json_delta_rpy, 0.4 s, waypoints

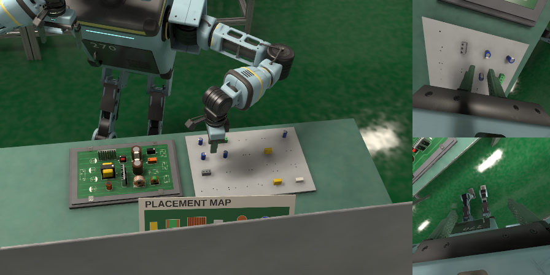R 269 -129 1149, 0 0 -100, 0 -100 0, 110. L 414 413 945, 1 0 -100, -94 -35 -1, 28. Base. Camera 1500 528 2267, -64 -8 -76, -19 98 6

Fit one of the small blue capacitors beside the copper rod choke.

{"right": {"position": {"x": 0.1, "y": 0.0, "z": 0.0}}, "left": {"position": {"x": -27.8, "y": 42.8, "z": -31.7}, "rotation": {"roll": 0.0, "pitch": 0.3, "yaw": 0.0}}, "base": {"forward": -0.2, "left": 0.2, "turn_left": 0.0}}
